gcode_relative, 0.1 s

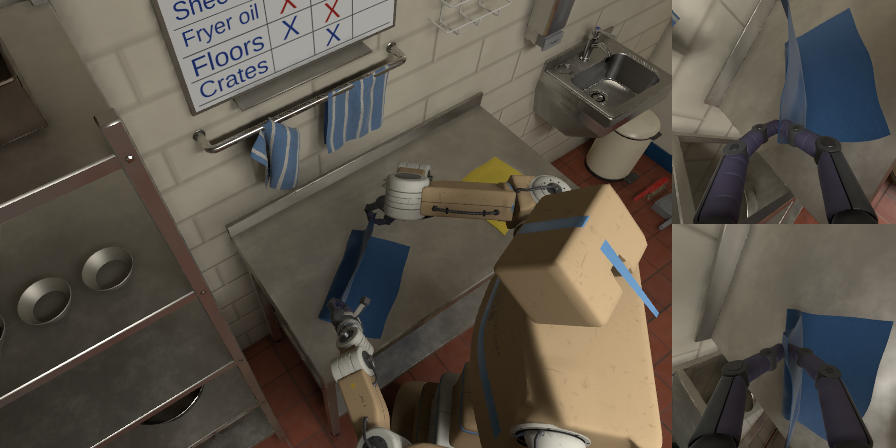R 411 -437 1029, 48 -15 -86, -86 11 -50, 0, tips 0 -4 145, 0 6 148. L 448 -143 1027, 29 -71 -64, -86 11 -50, 0, tips 0 1 146, 0 -9 147. Camera 298 440 2299, 14 -55 -83, -98 -20 -3

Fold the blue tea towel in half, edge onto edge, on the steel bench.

T1 G91 G1 X-7.6 Y-0.8 Z-7.0 A0.0 B0.6 C0.0 S0.4
T2 G91 G1 X-7.6 Y-1.0 Z-6.9 A0.1 B0.8 C0.0 S0.0
